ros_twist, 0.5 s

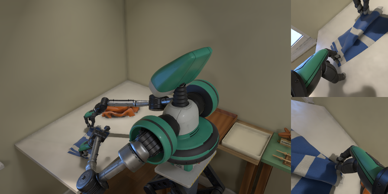R 691 -8 35, 3 1 -100, 95 31 3, 0, tips 15 37 126, 24 52 126, 8 50 127, -10 43 56, -22 42 51. L 499 174 17, -4 -1 -100, -98 -18 4, 41, tips 15 -19 124, 24 -75 125, 6 -75 125, -10 -40 66, -21 -39 60. Base. Camera -424 848 1072, 52 -68 -51, -79 -61 0

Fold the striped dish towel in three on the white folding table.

right_twist: {linear: {x: -0.001, y: -0.001, z: 0.037}, angular: {x: 0.00, y: 0.00, z: 0.00}}
right_gripper: {position: 0.000}
right_thumb: {thumb_x: -0.002, thumb_y: -0.033, thumb_z: 0.005}
right_index: {index_x: 0.004, index_y: 0.028, index_z: 0.005}
right_middle: {middle_x: 0.003, middle_y: 0.032, middle_z: 0.005}
right_ring: {ring_x: 0.000, ring_y: -0.005, ring_z: 0.006}
right_little: {little_x: 0.000, little_y: 0.000, little_z: 0.002}
left_twist: {linear: {x: 0.000, y: 0.000, z: 0.000}, angular: {x: 0.00, y: 0.00, z: 0.00}}
left_gripper: {position: 0.042}
left_thumb: {thumb_x: 0.000, thumb_y: 0.000, thumb_z: 0.000}
left_index: {index_x: 0.000, index_y: 0.000, index_z: -0.002}
left_middle: {middle_x: 0.000, middle_y: 0.000, middle_z: 0.000}
left_ring: {ring_x: 0.000, ring_y: 0.000, ring_z: 0.000}
left_little: {little_x: 0.000, little_y: 0.000, little_z: 0.000}
cmd_vel: {linear: {x: 0.000, y: 0.000}, angular: {z: 0.000}}
